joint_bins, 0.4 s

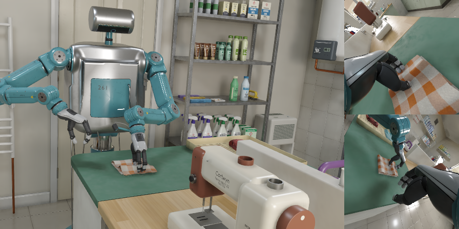R joints 25 60 -32 123 70 -52 -10, 416 -202 973, 10 14 -98, 60 78 17, 32, tips 15 23 125, 21 70 125, 4 70 125. L joints 44 8 -59 87 5 -82 59, 513 12 877, 1 0 -100, -100 -1 -1, 39, tips 15 -20 125, 21 -74 125, 5 -74 125. Torso joints 365. Base. Camera 1838 -492 1417, -88 43 -21, 42 90 7

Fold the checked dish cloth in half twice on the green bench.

128 128 128 128 128 128 128 86 128 128 128 128 128 128 128 128 128 128 128 128 128 128 128 128 75 128 123 128 128 133 129 128 133 128 128 128 128 128
